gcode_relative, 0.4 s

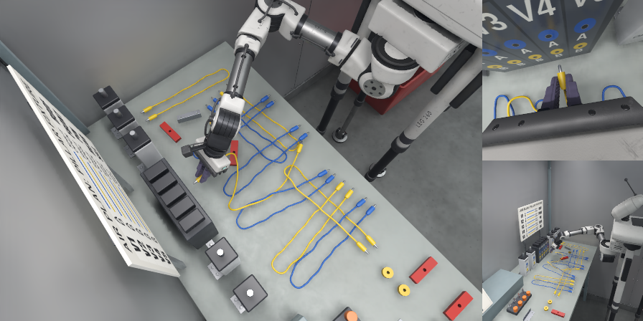R 789 -156 951, 50 -2 -87, -3 -100 0, 13. Base. Camera 885 192 1846, -23 -32 -92, -76 64 -3

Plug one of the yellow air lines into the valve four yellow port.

G91 G1 X28.7 Y-0.9 Z-0.1 A0.1 B0.2 C-0.4 S0.1
